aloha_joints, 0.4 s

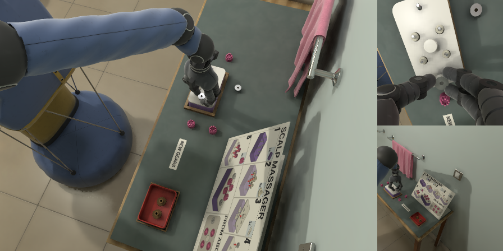R joints 134 -7 -128 98 -41 37 -153, 680 210 100, 0 0 -100, 99 -17 0, 11, tips 0 -18 176, 15 13 178, -15 18 178. Torso joints 480. Camera 942 -239 1114, -23 30 -93, 87 48 -5
[2.336, -0.119, -2.230, 1.714, -0.715, 0.653, -2.676, 0.07, 0.000, -0.018, 0.176, 0.015, 0.013, 0.178, -0.015, 0.018, 0.178, 0.480]

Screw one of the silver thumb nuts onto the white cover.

[2.333, -0.117, -2.231, 1.719, -0.714, 0.647, -2.675, 0.00, 0.000, -0.013, 0.174, 0.015, 0.008, 0.177, -0.015, 0.013, 0.177, 0.480]
